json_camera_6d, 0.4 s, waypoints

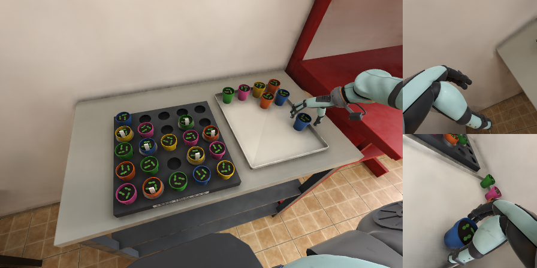R 371 -54 680, -3 61 79, -87 -40 28, 68, tips 13 -1 105, 18 79 106, 3 79 106. L -461 18 337, -2 61 79, 54 67 -50, 68, tips 13 1 105, 18 -80 106, 3 -80 106. Base. Head -18 48. Camera 552, 2 -61 -79
{"right": {"position": [0.371, -0.054, 0.680], "rotation": [-0.493, 0.680, -0.543, -0.870, -0.404, 0.283], "gripper": 0.068, "thumb": [0.013, -0.001, 0.105], "index": [0.018, 0.079, 0.106], "middle": [0.003, 0.079, 0.106]}, "left": {"position": [-0.461, 0.018, 0.337], "rotation": [0.840, -0.417, 0.347, 0.542, 0.673, -0.503], "gripper": 0.068, "thumb": [0.013, 0.001, 0.105], "index": [0.018, -0.080, 0.106], "middle": [0.003, -0.080, 0.106]}, "base": [0.000, 0.000, 0.000], "head": [-0.312, 0.837]}

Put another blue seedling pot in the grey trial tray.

{"right": {"position": [0.369, -0.054, 0.680], "rotation": [-0.493, 0.680, -0.543, -0.870, -0.404, 0.283], "gripper": 0.060, "thumb": [0.013, 0.003, 0.105], "index": [0.018, 0.075, 0.106], "middle": [0.003, 0.075, 0.106]}, "left": {"position": [-0.461, 0.018, 0.337], "rotation": [0.840, -0.417, 0.347, 0.542, 0.675, -0.501], "gripper": 0.069, "thumb": [0.013, 0.001, 0.105], "index": [0.018, -0.080, 0.106], "middle": [0.003, -0.080, 0.106]}, "base": [0.000, 0.001, 0.000], "head": [-0.311, 0.837]}
